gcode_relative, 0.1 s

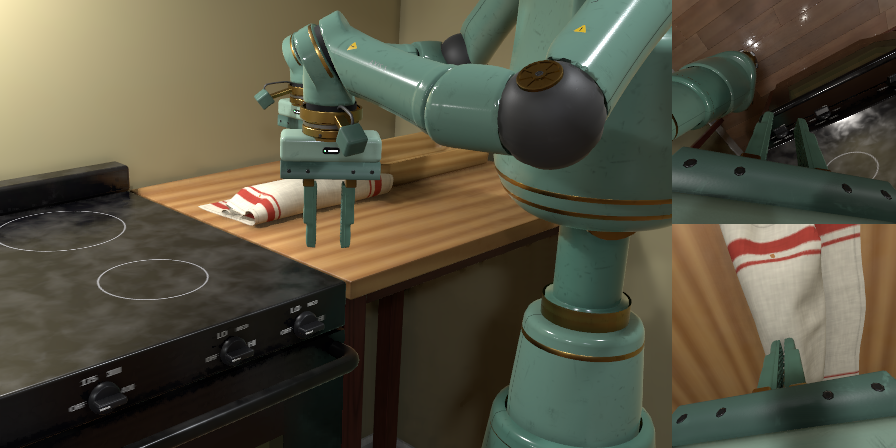R 407 -341 69, 0 0 -100, 64 -77 0, 4. L 387 209 137, 0 0 -100, 100 0 0, 28. Base. Camera 423 1180 472, -4 -95 -31, -100 4 2

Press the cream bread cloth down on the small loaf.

T1 G91 G1 X-0.1 Y-0.2 Z0.9 A0.1 B-0.1 C0.0 S1.0
